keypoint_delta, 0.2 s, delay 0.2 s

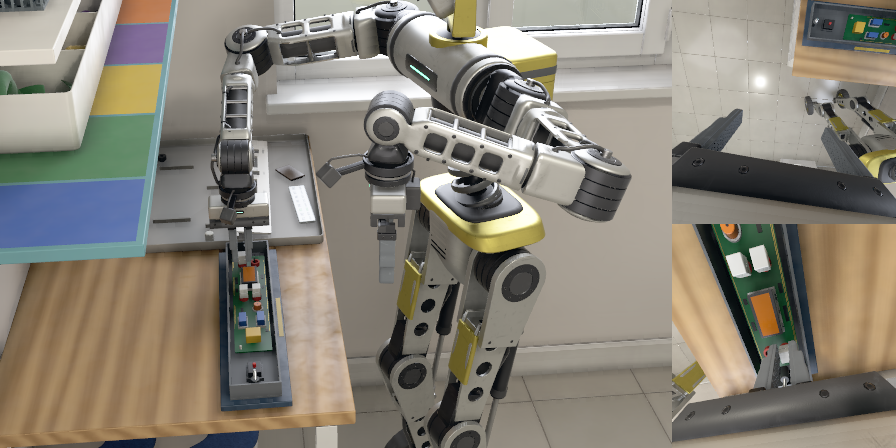R -187 1018 1624, 0 100 0, -99 0 -11, 14. L 68 756 1212, 0 100 0, 4 0 100, 110. Base. Camera 1075, 0 51 86, 100 1 0

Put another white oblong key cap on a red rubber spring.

R500505501485501499513501502 L500500500 B500500500
